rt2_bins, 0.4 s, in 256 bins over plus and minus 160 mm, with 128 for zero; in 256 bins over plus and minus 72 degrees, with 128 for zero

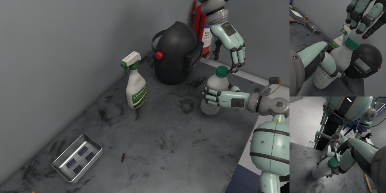R 478 -5 1133, 0 0 -100, -95 30 0, 58, tips 15 10 124, 21 83 125, 4 83 125, -12 84 122. L 486 -13 1006, 71 -60 -37, -64 -76 0, 64, tips 16 -9 124, 21 -87 125, 4 -89 125, -13 -90 121. Camera 365 554 1571, 42 -50 -76, -80 -59 -6

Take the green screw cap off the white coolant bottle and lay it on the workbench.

0 128 129 105 128 127 128 101 128 128 128 128 128 128 128 128 128 128 128 128 126 130 128 131 131 128 126 127 128 128 127 128 128 128 128 128 128 128 128
